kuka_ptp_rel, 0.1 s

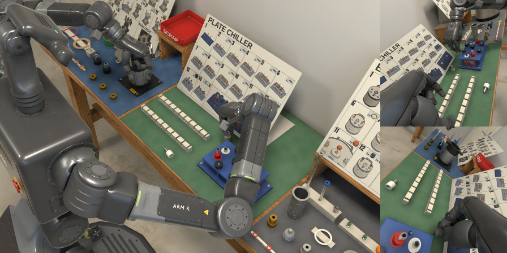R joints 63 36 -47 87 90 -81 -45, 516 -135 114, 2 3 -100, 11 99 3, 0, tips 14 60 116, 22 44 123, 5 41 120, -10 43 56, -22 42 51. L joints 85 70 -72 127 97 -54 18, 389 156 207, -12 -27 -96, -74 67 -10, 23, tips 15 -21 124, 15 -75 125, 6 -43 74, -10 -40 66, -21 -39 59. Torso joints 249. Base. Camera -105 -748 1103, 41 53 -75, 79 -61 0

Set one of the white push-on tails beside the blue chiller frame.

R: PTP_REL {A1 1.05, A2 -1.68, A3 -0.58, A4 -2.67, A5 0.50, A6 -1.23, A7 -2.53}
L: PTP_REL {A1 -0.13, A2 -1.06, A3 -2.38, A4 1.68, A5 -5.29, A6 2.34, A7 7.95}
L: GRIP(23.1)
L: SET_thumb({thumb_x -1.1, thumb_y 2.6, thumb_z 0.0})
L: SET_index({index_x -0.9, index_y 0.4, index_z 0.0})
L: SET_middle({middle_x 0.0, middle_y -0.9, middle_z 0.9})
SET_torso({t1 0.8})
